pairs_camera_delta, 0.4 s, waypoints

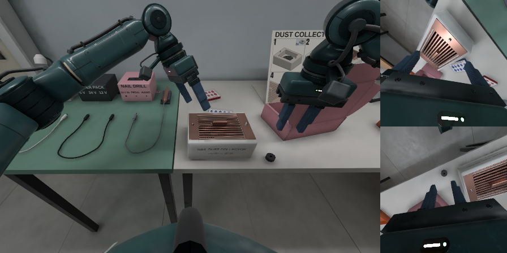R 242 -2 368, 0 74 67, -98 -11 13, 36. L 15 -72 441, 45 76 46, -38 -30 87, 110. Base. Head 0 42. Camera 392, 0 -74 -67

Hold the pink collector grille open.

R: position x=+0 y=+0 z=-1 rotation rx=+0.0 ry=+0.0 rz=+0.0 | L: position x=+46 y=+14 z=-15 rotation rx=+12.2 ry=+3.9 rz=+26.3 | base forward=+0 left=+0 turn_left=+0.0 | head pan=+0.1 tilt=+0.0
